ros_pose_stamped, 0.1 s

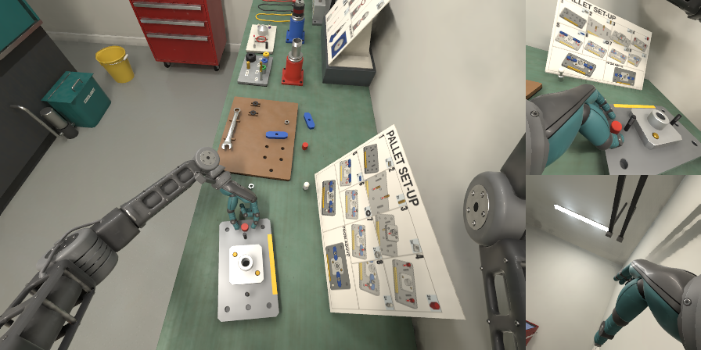R 604 -151 1692, 90 23 -37, 38 -1 92, 96, tips 15 -12 123, 21 106 124, 4 106 125, -13 107 122. L 423 82 941, -77 -14 -62, -18 98 -1, 20, tips 15 -22 124, 15 -71 125, 6 -43 74, -10 -40 65. Base. Head 6 60. Camera 226 7 1597, 49 5 -87, 11 -99 0
right_pose: {position: {x: 0.6044, y: -0.1511, z: 1.6920}, orientation: {x: 0.541, y: 0.626, z: 0.461, w: 0.321}}
right_gripper: {position: 0.0960}
right_thumb: {thumb_x: 0.0150, thumb_y: -0.0120, thumb_z: 0.1231}
right_index: {index_x: 0.0211, index_y: 0.1057, index_z: 0.1242}
right_middle: {middle_x: 0.0040, middle_y: 0.1064, middle_z: 0.1253}
right_ring: {ring_x: -0.0125, ring_y: 0.1067, ring_z: 0.1216}
left_pose: {position: {x: 0.4228, y: 0.0820, z: 0.9411}, orientation: {x: 0.078, y: -0.896, z: 0.042, w: 0.435}}
left_gripper: {position: 0.0198}
left_thumb: {thumb_x: 0.0152, thumb_y: -0.0224, thumb_z: 0.1242}
left_index: {index_x: 0.0152, index_y: -0.0712, index_z: 0.1254}
left_middle: {middle_x: 0.0062, middle_y: -0.0432, middle_z: 0.0736}
left_ring: {ring_x: -0.0098, ring_y: -0.0400, ring_z: 0.0654}
base: {forward: 0.0000, left: 0.0000, turn_left: 0.000}
head: {pan: 0.110, tilt: 1.050}

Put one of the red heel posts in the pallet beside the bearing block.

right_pose: {position: {x: 0.6045, y: -0.1510, z: 1.6922}, orientation: {x: 0.541, y: 0.626, z: 0.461, w: 0.321}}
right_index: {index_x: 0.0211, index_y: 0.1056, index_z: 0.1243}
right_ring: {ring_x: -0.0126, ring_y: 0.1067, ring_z: 0.1216}
left_pose: {position: {x: 0.4239, y: 0.0816, z: 0.9581}, orientation: {x: 0.078, y: -0.896, z: 0.043, w: 0.435}}
left_gripper: {position: 0.0088}
left_thumb: {thumb_x: 0.0159, thumb_y: -0.0299, thumb_z: 0.1232}
left_index: {index_x: 0.0161, index_y: -0.0648, index_z: 0.1244}
left_middle: {middle_x: 0.0066, middle_y: -0.0433, middle_z: 0.0707}
left_ring: {ring_x: -0.0098, ring_y: -0.0400, ring_z: 0.0623}
base: {forward: 0.0002, left: 0.0000, turn_left: 0.000}
